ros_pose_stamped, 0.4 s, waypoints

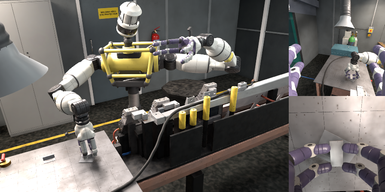R 842 -154 23, -1 -1 -100, -84 -54 2, 28, tips 29 -28 210, 29 25 211, -29 26 210, -29 -27 211. L 641 364 631, 72 -69 -7, -69 -72 4, 202, tips 29 117 235, 29 -117 234, -29 -117 234, -29 117 234. Camera 1993 411 938, -91 -14 -40, -13 99 -5
right_pose: {position: {x: 0.8420, y: -0.1536, z: 0.0234}, orientation: {x: 0.879, y: -0.478, z: -0.003, w: 0.007}}
right_gripper: {position: 0.0275}
right_thumb: {thumb_x: 0.0295, thumb_y: -0.0277, thumb_z: 0.2101}
right_index: {index_x: 0.0295, index_y: 0.0254, index_z: 0.2107}
right_middle: {middle_x: -0.0295, middle_y: 0.0261, middle_z: 0.2104}
right_ring: {ring_x: -0.0295, ring_y: -0.0267, ring_z: 0.2106}
left_pose: {position: {x: 0.6409, y: 0.3637, z: 0.6311}, orientation: {x: 0.683, y: -0.261, z: 0.627, w: 0.269}}
left_gripper: {position: 0.2017}
left_thumb: {thumb_x: 0.0295, thumb_y: 0.1169, thumb_z: 0.2345}
left_index: {index_x: 0.0295, index_y: -0.1169, index_z: 0.2345}
left_middle: {middle_x: -0.0295, middle_y: -0.1169, middle_z: 0.2345}
left_ring: {ring_x: -0.0295, ring_y: 0.1169, ring_z: 0.2345}

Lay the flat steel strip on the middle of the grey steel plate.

right_pose: {position: {x: 0.8427, y: -0.1534, z: 0.0163}, orientation: {x: 0.879, y: -0.478, z: 0.001, w: -0.001}}
right_gripper: {position: 0.0124}
right_thumb: {thumb_x: 0.0295, thumb_y: -0.0236, thumb_z: 0.2080}
right_index: {index_x: 0.0295, index_y: 0.0173, index_z: 0.2067}
right_middle: {middle_x: -0.0295, middle_y: 0.0180, middle_z: 0.2064}
right_ring: {ring_x: -0.0295, ring_y: -0.0167, ring_z: 0.2056}
left_pose: {position: {x: 0.6409, y: 0.3636, z: 0.6311}, orientation: {x: 0.683, y: -0.261, z: 0.627, w: 0.269}}
